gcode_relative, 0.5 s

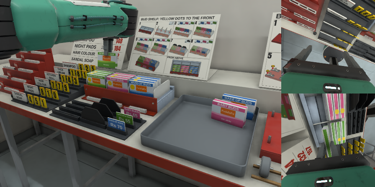R 738 -124 1027, -19 5 -98, -96 22 20, 18. L 557 250 1102, 0 0 -100, 0 -100 0, 110. Base. Camera -194 -627 1226, 87 32 -38, 33 -94 -5

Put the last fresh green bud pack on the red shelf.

T1 G91 G1 X0.4 Y0.2 Z-19.8 A0.0 B0.0 C0.0 S14.2
T2 G91 G1 X0.0 Y-0.3 Z0.1
